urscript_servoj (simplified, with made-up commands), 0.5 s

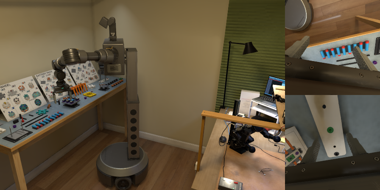R joints 80 88 -138 76 -34 11 25, 218 -733 25, 0 0 -100, -85 52 0, 68. L joints 107 52 -124 116 -67 1 93, 450 370 203, 0 0 -100, 85 53 0, 110. Torso joints 886. Base. Camera -3 2101 900, -9 -93 -36, -100 10 0
right: servoj([1.4050, 1.5398, -2.4012, 1.3301, -0.5888, 0.1986, 0.4442])
right: rq_move(98)
left: servoj([1.8678, 0.9039, -2.1665, 2.0237, -1.1701, 0.0128, 1.6234])
left: rq_move(0)
set_torso([0.886])
set_base([0.000, 0.000, 0.0000])

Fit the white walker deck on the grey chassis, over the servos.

right: servoj([1.1986, 1.5139, -2.2420, 1.3045, -0.5412, 0.2091, 0.4634])
left: servoj([1.8675, 0.9028, -2.1665, 2.0217, -1.1703, 0.0140, 1.6228])
set_base([0.000, 0.000, 0.0003])
